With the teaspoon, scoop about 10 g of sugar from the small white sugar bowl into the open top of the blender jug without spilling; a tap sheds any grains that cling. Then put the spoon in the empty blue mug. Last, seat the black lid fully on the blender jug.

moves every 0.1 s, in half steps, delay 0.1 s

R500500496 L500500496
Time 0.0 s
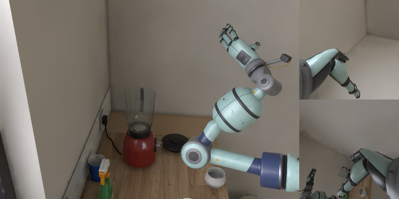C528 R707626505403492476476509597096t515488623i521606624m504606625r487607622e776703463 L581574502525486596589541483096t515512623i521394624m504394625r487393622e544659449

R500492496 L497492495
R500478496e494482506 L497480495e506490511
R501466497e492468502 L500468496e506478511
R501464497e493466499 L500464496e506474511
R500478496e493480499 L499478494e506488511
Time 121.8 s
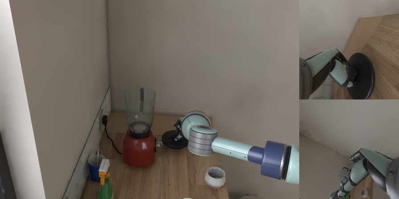C528 R707619505403492476476509597096t515488623i521606624m504606625r487607622e776697463 L541724568451586510488505401030t515485624i515424625m506455563r490457556e550654459

L504472498500498500500
L506446499500496500500
L511420499500494500500
L512402501500494500500
L511394499500494500500e514470526
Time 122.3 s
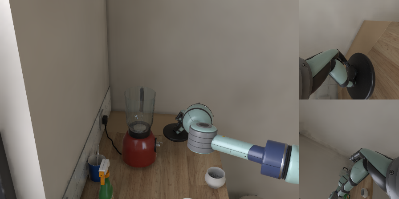C528 R707619505403492476476509597096t515488623i521606624m504606625r487607622e776697463 L542714569451586509490505401030t515485624i515424625m506455563r490457556e549651459

L511394494500492500500e513466525
L508392485500492500500
L503394476500492500500
L499398464500492500500
L496400454500494500500
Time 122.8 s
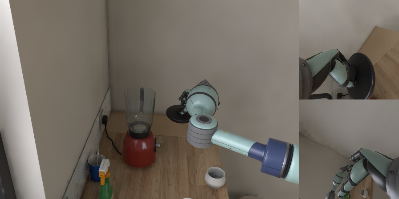C528 R707619505403492476476509597096t515488623i521606624m504606625r487607622e776697463 L544682566450586506498506400030t515485624i515424625m506455563r490457556e548642456

L492404447498494501500
L490408439497492499500
L489410438500492500500
L489410438500494500500e501478497
L487412437500494500500e502476499
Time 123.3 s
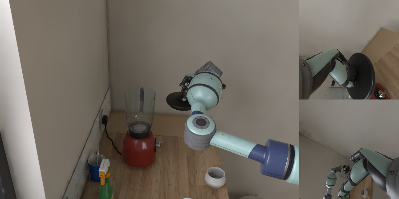C528 R707619505403492476476509597096t515488623i521606624m504606625r487607622e776697463 L542659553450586503504505400030t515485624i515424625m506455563r490457556e544637448

L479414441500492500500e504478503
L460422451499492498500
L437436463497494499500
L416462484498494501500
L405486501
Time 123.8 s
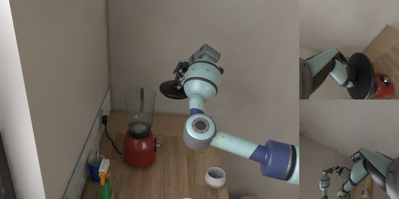C528 R707619504403491476476509597096t515488623i521606624m504606625r487607622e776697463 L531636539450587499510505401030t515485624i515424625m506455563r490457556e542633442

L403498509501496502500
L404500511
L408502511501498502500
L414504510501498502500
L429506507
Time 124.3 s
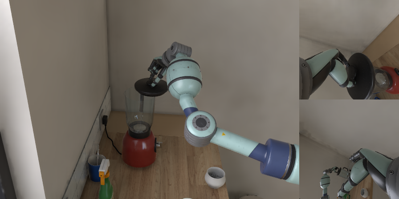C528 R707619505403492476476509597096t515488623i521606624m504606625r487607622e776697463 L504636542450587497513504401030t515485624i515424625m506455563r490457556e543632444

L450508504e522482541
L475506500
hold
hold
hold
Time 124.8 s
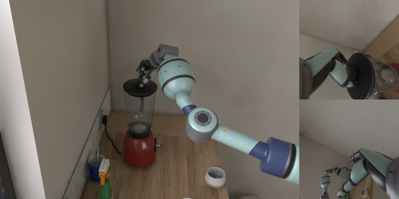C528 R707619505403492476476509597096t515488623i521606624m504606625r487607622e776697463 L495638543450586497513505401030t515485624i515424625m506455563r490457556e544631447

hold
L502498499
Lt500479496
hold
hold
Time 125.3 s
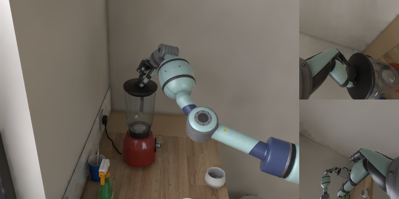C528 R707619505403492476476509597096t515488623i521606624m504606625r487607622e776697463 L495638543450586498513505401030t515485624i515424625m506455563r490457556e545630448

L503508494
L503518494
L502514495
hold
hold
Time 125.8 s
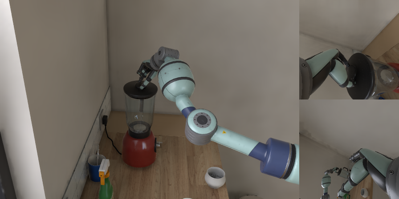C528 R707619505403492476476509597096t515488623i521606624m504606625r487607622e776697463 L495641543450586497513505401030t514485624i515424625m506455563r490457556e544632446

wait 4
L502496495
L502496495
hold
hold
L500502496
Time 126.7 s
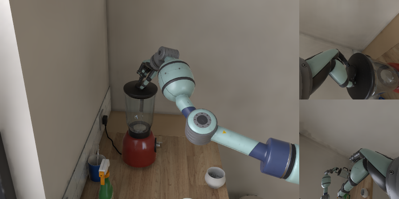C528 R707619505403492476476509597096t515488623i521606624m504606625r487607622e776697463 L495640543450586498513505401030t514485624i515424625m506455563r490457556e544632446

L500506496
L503508496
L503510496
L503510496
L502508495
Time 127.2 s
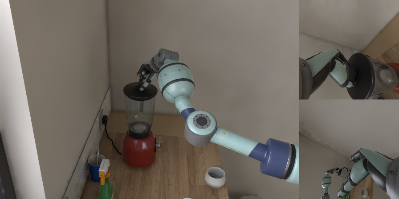C528 R707619505403492476476509597096t515488623i521606624m504606625r487607622e776697463 L495643543449586497513505401030t514485624i515424625m506455563r490457556e543633446

L502508495
L500510496
L501510497
L501510497
L501512497
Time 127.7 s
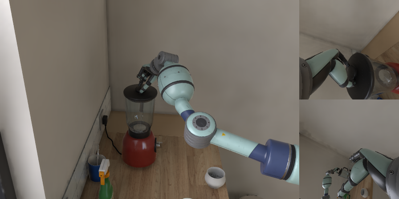C528 R707619504403492476476509597096t515488623i521606624m504606625r487607622e776697463 L495645543449586498513505401030t513484624i515424625m506455563r490457556e543634445

R499500498 L500498496
R497500499 Lt504480497i503521496
hold
hold
hold
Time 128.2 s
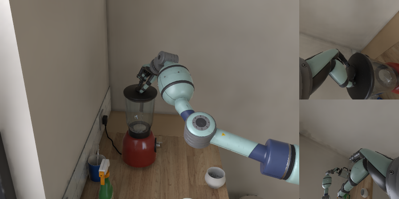C528 R707620505403492476476509597096t515488623i521606624m504606625r487607622e776697463 L495645543449586498513505401030t514485624i515424625m506455563r490457556e543634445

hold
L501502497
L501506497
L500508496
L500510496
hold
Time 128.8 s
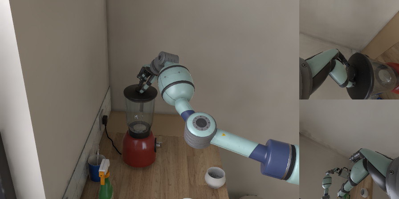C528 R707619504403492476476509597096t515488623i521606624m504606625r487607622e776697463 L495645543449586498513505401030t513484624i514424625m506455563r490457556e543634445

L498510496
L498512496
L498512496499500498500t505480496
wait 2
L498500496
hold
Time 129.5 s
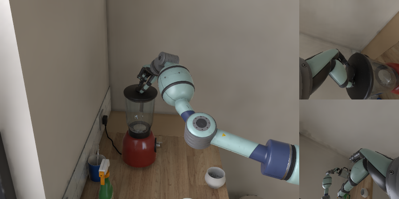C528 R707619504403491476476509597096t515488623i521606624m504606625r487607622e776697463 L495646543450586498513505401030t513484624i514424625m506455563r490457556e543634445

hold
hold
L498498496
L498496496
hold
hold
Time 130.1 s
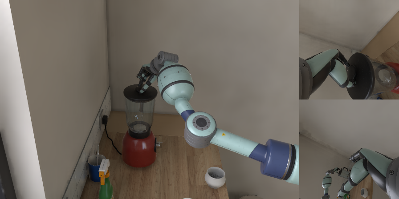C528 R707620505403492476476509597096t515488623i521606624m504606625r487607622e776697463 L495645543450586497513505401030t515485624i515425625m506455563r490457556e543634445

hold
R500498496 Lt502484498i502516497
Lt500495500i500505500
Lt500501500i500499500
hold
Lt500501500i500499500
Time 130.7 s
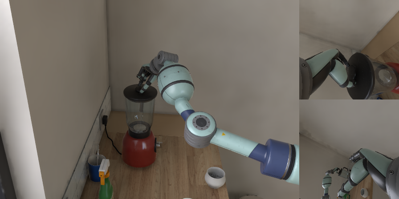C528 R707620505403492476476509597096t515488623i521606624m504606625r487607622e776697463 L495645543450586497513505401032t515486624i515423626m506455563r490457556e543634445

hold
Lt500503500i500497500
Lt500506500i500493500m500501503r500501503
Lt500508500i500490500m500502507r500501505
Lt500508500i500491500m500502507r500501505
Lt500504500m500501507r500501506
Lm500500505r500501505
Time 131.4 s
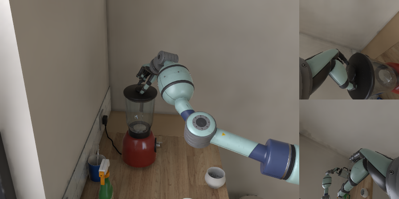C528 R707620505403492476476509597096t515488623i521606624m504606625r487607622e776697463 L495645543450586498513505401043t515493624i515414626m506456567r490458559e543634445

Lr500501504
Lr500501503
Lm500500501
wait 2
L507476492t500504500i500496499
L516454483t500507500i500492499
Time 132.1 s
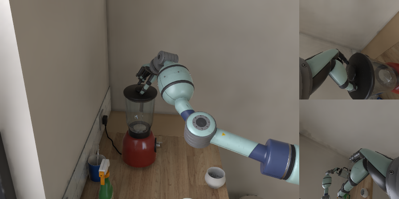C528 R707620505403492476476509597096t515488623i521606624m504606625r487607622e776697463 L495645543450586498513505401047t515496624i515411626m506457574r490460566e543634445

L540454460503500501500t500508500i500491500
L560466438t500506500
L568478423
L571486421
L572490423
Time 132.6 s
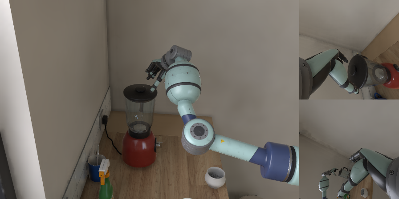C528 R707620505403492476476509597096t515488623i521606624m504606625r487607622e776697463 L507635532449586499513507401061t515505624i515401626m506457574r490460566e540636435

L568490427
L555492441
L539494459
L521496475
hold
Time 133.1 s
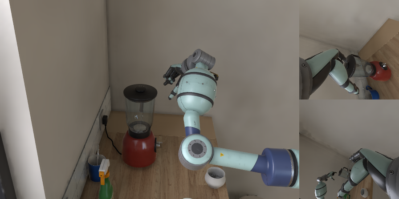C528 R707620505403491476476509597096t515488623i521606624m504606625r487607622e776698463 L523633516449586499513507401061t515505624i515401626m506457574r490460566e537640424

hold
L499500498
hold
hold
hold
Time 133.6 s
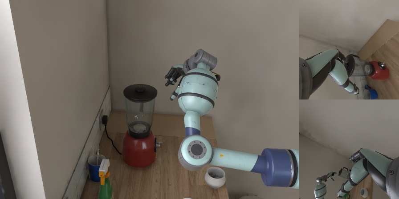C528 R707620505403492476476509597096t515488623i521606624m504606625r487607622e776698463 L524633515449586498513506401061t515505624i515401626m506457574r490460566e537640424

hold
hold
hold
hold
hold
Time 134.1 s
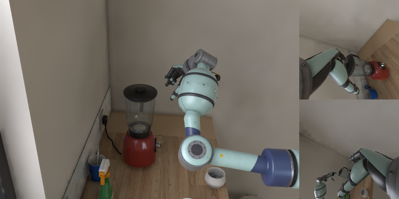C528 R707620505403492476476509597096t515488623i521606624m504606625r487607622e776697463 L524633515449586498513506401061t515505624i515401626m506457574r490460566e537640424

hold
hold
hold
hold
hold
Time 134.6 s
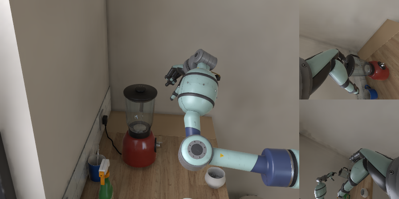C528 R707620505403492476476509597096t515488623i521606624m504606625r487607622e776697463 L524633515449586498513506401061t515505624i515401626m506457574r490460566e537640424

done
